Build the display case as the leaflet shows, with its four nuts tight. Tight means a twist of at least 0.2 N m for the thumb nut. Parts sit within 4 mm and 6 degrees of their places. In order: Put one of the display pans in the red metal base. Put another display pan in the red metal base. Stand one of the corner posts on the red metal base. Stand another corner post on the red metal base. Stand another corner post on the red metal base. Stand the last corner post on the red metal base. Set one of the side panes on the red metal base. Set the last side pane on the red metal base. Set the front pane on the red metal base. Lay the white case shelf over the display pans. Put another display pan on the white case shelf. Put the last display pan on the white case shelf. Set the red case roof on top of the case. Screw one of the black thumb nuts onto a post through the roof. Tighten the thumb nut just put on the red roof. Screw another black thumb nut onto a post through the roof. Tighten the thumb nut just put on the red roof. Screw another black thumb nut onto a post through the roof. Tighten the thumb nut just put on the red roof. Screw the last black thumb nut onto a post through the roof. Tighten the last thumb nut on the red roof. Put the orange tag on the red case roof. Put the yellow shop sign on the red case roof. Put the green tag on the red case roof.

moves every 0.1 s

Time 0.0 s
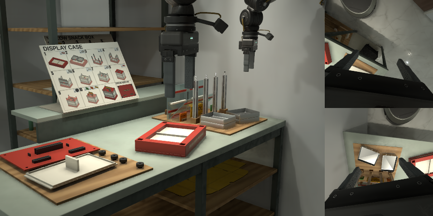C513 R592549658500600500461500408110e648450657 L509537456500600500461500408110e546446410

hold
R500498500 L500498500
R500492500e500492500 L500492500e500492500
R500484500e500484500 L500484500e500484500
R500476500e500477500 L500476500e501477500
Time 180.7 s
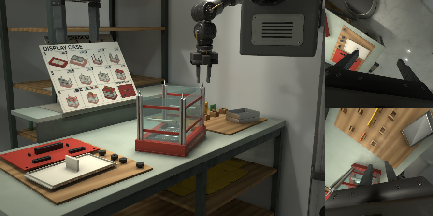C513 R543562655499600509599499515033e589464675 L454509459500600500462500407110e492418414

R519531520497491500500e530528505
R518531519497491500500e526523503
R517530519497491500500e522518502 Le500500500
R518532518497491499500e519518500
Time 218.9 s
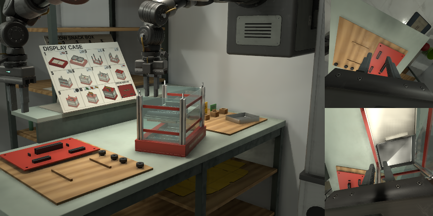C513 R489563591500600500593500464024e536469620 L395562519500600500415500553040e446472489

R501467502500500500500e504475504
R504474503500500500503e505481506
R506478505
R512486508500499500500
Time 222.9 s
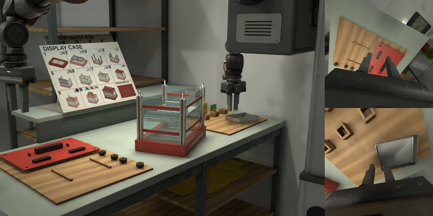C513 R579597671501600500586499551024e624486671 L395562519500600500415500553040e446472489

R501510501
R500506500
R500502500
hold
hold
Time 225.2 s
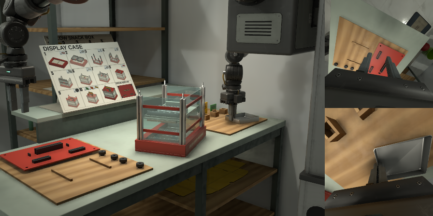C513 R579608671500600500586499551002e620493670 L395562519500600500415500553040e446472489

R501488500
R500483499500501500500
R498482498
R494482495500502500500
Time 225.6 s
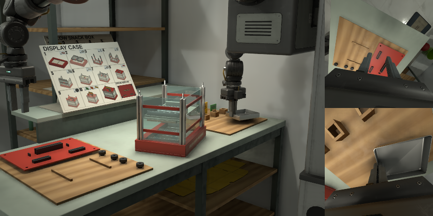C513 R579603671500600500587500550002e623490670 L395562519500600500415500553040e446472489

R490482491500503500500
R484481486500504500500
R479480481500505500500
R476476478500506500500e481488502
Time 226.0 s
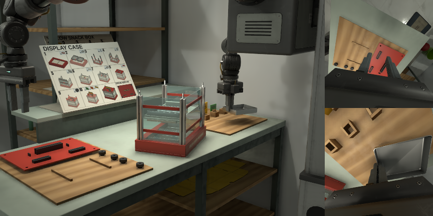C513 R573596666500600500589500545002e620487671 L395562519500600500415500553040e446472489

R477472477500508500500
R480467478500509500500
R484462477499511499500
R488460479499512499500
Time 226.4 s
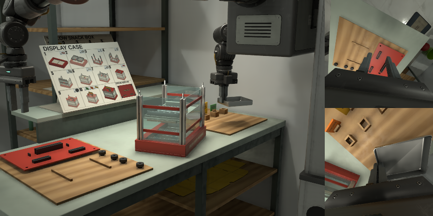C513 R565583657500600500594500534002e615481671 L395562519500600500415500553040e446472489

R491459480500513500500
R493458481500513500500
R494457481500514500500e492474500 Le501500500
R493459482499513499500e487466498
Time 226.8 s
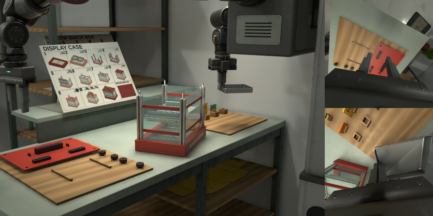C513 R562566649499600500599501516002e612472671 L395562519500600500415500553040e446472489

R491463483500512499500e484467497
R487469483500511499500e480472495
R483475483500510500500e477473493
R479480484499509500500e474476492
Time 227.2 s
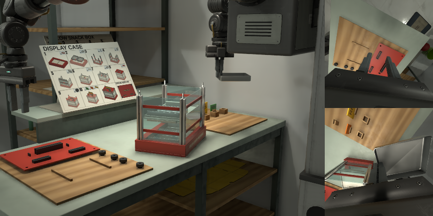C513 R557554642500600501600500500002e605460670 L395562519500600500415500553040e446472489

R475485484499508500500
R468492483500508500500
R462498483500507500500
R459501484500507500500
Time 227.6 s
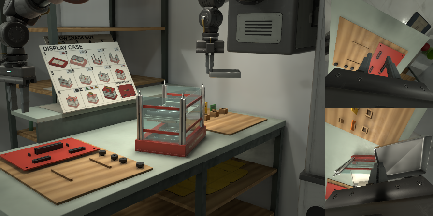C513 R545550636500600500599500489002e591456666 L395562519500600500415500553040e446472489

R458501483500507500500
R459501484500507500500
R461501484500506500500
R461501485500506500500e465500480
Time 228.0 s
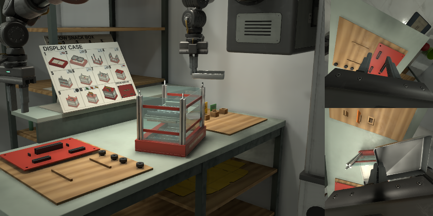C513 R528550630501600500598499480002e576458659 L395562519500600500415500553040e446472489

R460502484500507501500e465500478
R460501484500507501500
R461501484500506500500
R465501486500506500500
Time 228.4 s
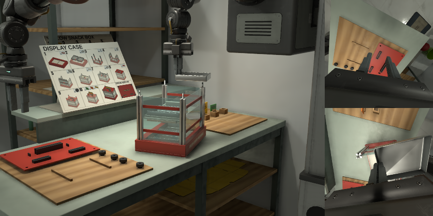C513 R513551624500600500596500471002e562458650 L395562519500600500415500553040e446472489

R469501487500505500500
R475501489500504501500
R481503491500503501500
R487508494500503500500
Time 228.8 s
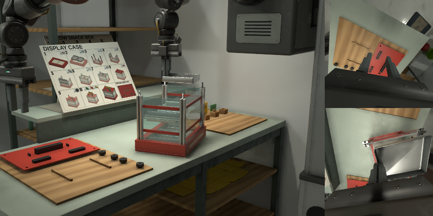C513 R502552619500600500594500466002e554460643 L395562519500600500415500553040e446472489

R492512496
R496515498
R499516499
R501514500
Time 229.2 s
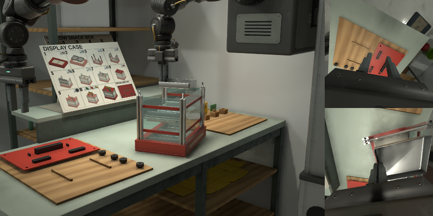C513 R500558618500600500593499464002e551465641 L395562519500600500415500553040e446472489

R501510501
hold
R500502500
hold
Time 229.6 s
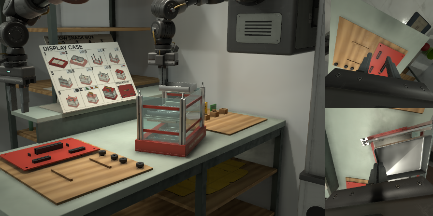C513 R500560618500600500593500464002e551466641 L395562519500600500415500553040e446472489

hold
hold
R501504501
R502509501
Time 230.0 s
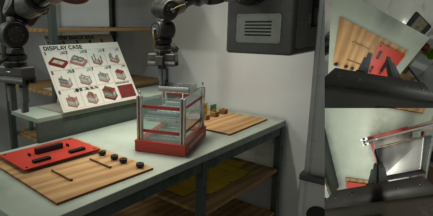C513 R500562618500600500593500464002e551467641 L395562519500600500415500553040e446472489

R502514501
R501515501
R501516500
R501516500
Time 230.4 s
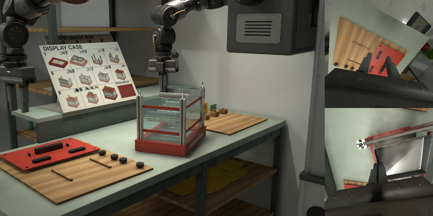C513 R500567618500600500593499464002e550471641 L395562519500600500415500553040e446472489

R500517500
R501518499
R501516499
R501514499e498505497
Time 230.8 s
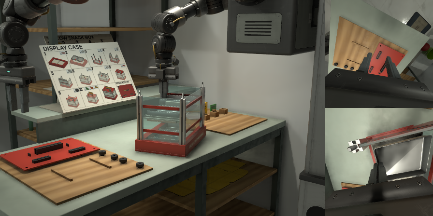C513 R500575618500600500593499464002e550476640 L395562519500600500415500553040e446472489

R500511500e498504497
R499508500
R499506500
R500505500
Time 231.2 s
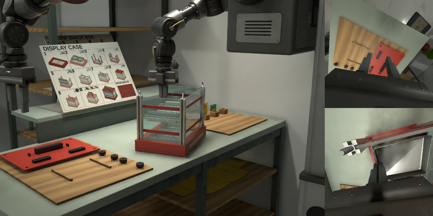C513 R500578618500600500593500464002e549478639 L395562519500600500415500553040e446472489

R500503500
hold
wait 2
R501500500500500500518
hold
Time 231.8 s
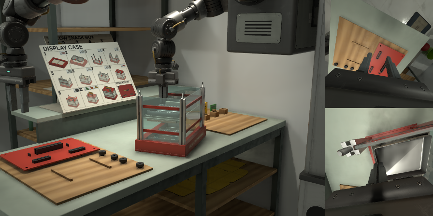C513 R500579618500600500593500464002e549479639 L395562519500600500415500553040e446472489

hold
hold
hold
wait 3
R500495500
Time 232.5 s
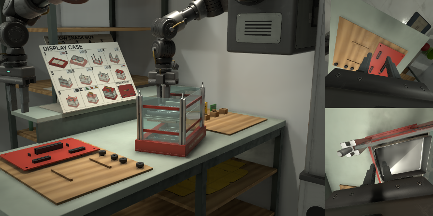C513 R500579618500600500593500464020e549479639 L395562519500600500415500553040e446472489

R500489500
R500481500
R500475501
R501468501
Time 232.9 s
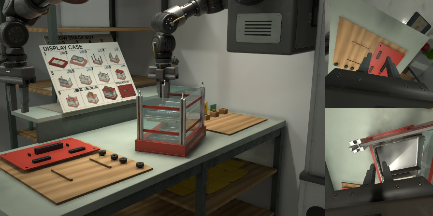C513 R500572618500600500593500464020e550474640 L395562519500600500415500553040e446472489

R503465500
R502463500
R501465501
R500469501
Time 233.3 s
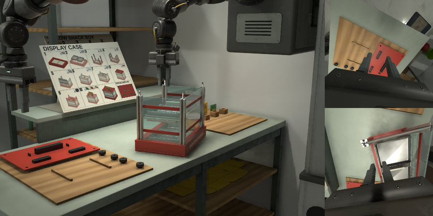C513 R501560619500600500593500464020e552465642 L395562519500600500415500553040e446472489

R502474502
R502479505500501500500e505482502
R503484509500502500500e505481501
R504491514500502500500e506483502
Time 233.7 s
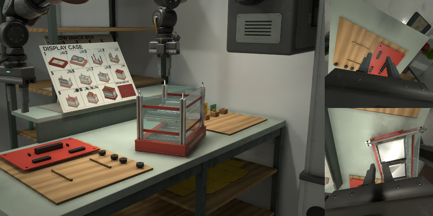C513 R501549620500600500593500463020e554458643 L395562519500600500415500553040e446472489

R504496519500503500500e507490505
R506499525500504500500e511496509
R508501531500505500500
R511502537500505500500
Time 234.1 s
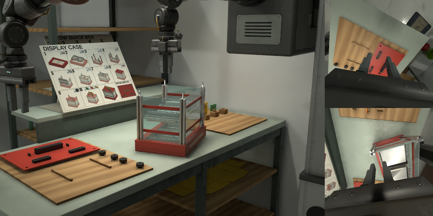C513 R504549630500600500591500458020e558455646 L395562519500600500415500553040e446472489

R512502541500506500500
R513504544500507500500
R515504545500507500500
R515504546500506500500
